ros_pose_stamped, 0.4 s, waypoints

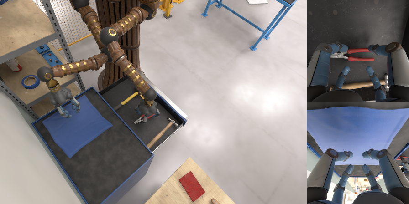R 824 -187 1060, 30 30 -91, -5 95 30, 48, tips 0 -34 179, 34 0 179, 0 34 179, -34 0 179. L 728 294 896, 0 0 -100, -99 14 0, 92, tips 0 56 178, 55 0 179, 0 -55 179, -56 0 178. Camera 1326 240 2147, -49 7 -87, -3 99 10
right_pose: {position: {x: 0.8244, y: -0.1870, z: 1.0602}, orientation: {x: 0.001, y: 0.976, z: 0.151, w: 0.156}}
right_gripper: {position: 0.0479}
right_thumb: {thumb_x: 0.0000, thumb_y: -0.0339, thumb_z: 0.1791}
right_index: {index_x: 0.0335, index_y: -0.0001, index_z: 0.1789}
right_middle: {middle_x: 0.0000, middle_y: 0.0336, middle_z: 0.1790}
right_ring: {ring_x: -0.0336, ring_y: 0.0000, ring_z: 0.1790}
left_pose: {position: {x: 0.7282, y: 0.2939, z: 0.8960}, orientation: {x: -0.656, y: 0.755, z: -0.002, w: 0.002}}
left_gripper: {position: 0.0919}
left_thumb: {thumb_x: 0.0000, thumb_y: 0.0562, thumb_z: 0.1783}
left_index: {index_x: 0.0553, index_y: 0.0002, index_z: 0.1791}
left_middle: {middle_x: -0.0004, middle_y: -0.0553, middle_z: 0.1792}
left_ring: {ring_x: -0.0556, ring_y: -0.0002, ring_z: 0.1782}

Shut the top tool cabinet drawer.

right_pose: {position: {x: 0.8236, y: -0.1873, z: 1.0605}, orientation: {x: 0.001, y: 0.976, z: 0.152, w: 0.156}}
right_gripper: {position: 0.0484}
right_thumb: {thumb_x: 0.0000, thumb_y: -0.0339, thumb_z: 0.1795}
right_index: {index_x: 0.0341, index_y: -0.0002, index_z: 0.1794}
right_middle: {middle_x: 0.0000, middle_y: 0.0337, middle_z: 0.1794}
right_ring: {ring_x: -0.0337, ring_y: 0.0000, ring_z: 0.1794}
left_pose: {position: {x: 0.7028, y: 0.3080, z: 0.9737}, orientation: {x: -0.660, y: 0.751, z: -0.018, w: 0.000}}
left_gripper: {position: 0.0696}
left_thumb: {thumb_x: 0.0000, thumb_y: 0.0451, thumb_z: 0.1795}
left_index: {index_x: 0.0421, index_y: 0.0002, index_z: 0.1791}
left_middle: {middle_x: -0.0004, middle_y: -0.0422, middle_z: 0.1792}
left_ring: {ring_x: -0.0439, ring_y: -0.0002, ring_z: 0.1791}
